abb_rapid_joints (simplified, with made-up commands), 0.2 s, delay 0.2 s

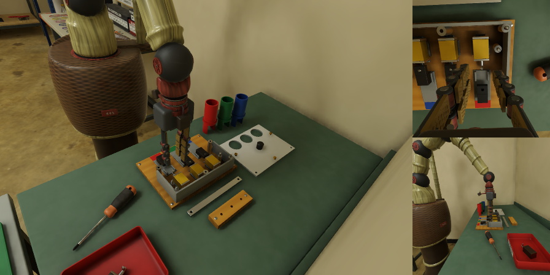R joints -15 22 37 87 0 34 -2, 580 150 106, 0 0 -100, 30 -95 0, 37. Torso joints 300. Base. Camera 1033 9 581, -68 36 -64, 40 91 9
MoveAbsJ [-15.2,21.5,36.6,87.1,0.1,34.4,-2.4], v10, fine, tool0;
g_MoveTo 36.6;
Set_torso [299.8];
Set_base [0.0,0.0,0.0];

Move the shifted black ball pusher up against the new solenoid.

MoveAbsJ [-15.0,17.3,40.3,93.8,0.0,28.5,-2.1], v150, fine, tool0;
g_MoveTo 29.2;
Set_base [0.3,-0.1,0.0];
